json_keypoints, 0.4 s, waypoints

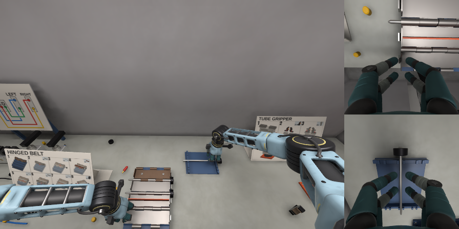R 492 -320 72, -1 1 -100, -99 17 1, 15, tips 19 -16 131, 19 15 131, -19 15 131, -19 -15 131. L 286 173 108, -3 0 -100, -17 -99 1, 14, tips 19 15 131, 19 -15 131, -19 -15 131, -19 15 131. Base. Camera 138 -15 770, 74 -12 -66, -16 -99 0
{"right": {"points": [493.7, -320.7, 192.3, 509.3, -322.9, 72.1, 474.8, -317.0, 72.6], "thumb": [18.6, -15.9, 130.8], "index": [18.6, 15.3, 130.6], "middle": [-18.6, 15.4, 130.6], "ring": [-18.6, -15.4, 131.1]}, "left": {"points": [289.5, 173.5, 228.1, 283.6, 156.3, 108.3, 289.3, 189.9, 108.0], "thumb": [18.6, 15.4, 131.2], "index": [18.6, -14.9, 131.1], "middle": [-18.6, -14.8, 131.1], "ring": [-18.6, 14.8, 131.0]}, "base": [0.0, 0.0, 0.000]}

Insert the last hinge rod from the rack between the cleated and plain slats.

{"right": {"points": [493.7, -320.4, 175.7, 510.9, -323.9, 55.7, 476.4, -317.5, 55.7], "index": [18.6, 14.9, 130.6], "middle": [-18.6, 14.9, 130.6], "ring": [-18.6, -14.8, 130.3]}, "left": {"points": [289.0, 173.9, 228.1, 283.1, 156.5, 108.3, 288.8, 190.2, 108.0], "thumb": [18.6, 15.3, 131.3], "index": [18.6, -15.3, 131.1], "middle": [-18.6, -14.6, 131.3], "ring": [-18.6, 15.1, 131.1]}, "base": [0.2, 0.2, 0.000]}
